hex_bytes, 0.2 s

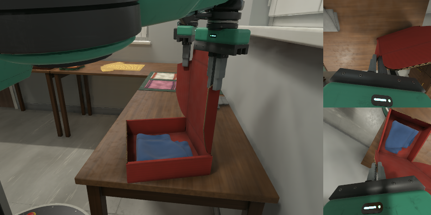R 126 129 457, 0 100 0, -58 0 81, 6. L 88 128 719, 0 100 0, -31 0 -95, 6. Base. Camera 404, 1 39 92, 100 -2 0

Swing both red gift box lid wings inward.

80781A8007EF801952F017F881D80C7E77F06BFEE7800800800
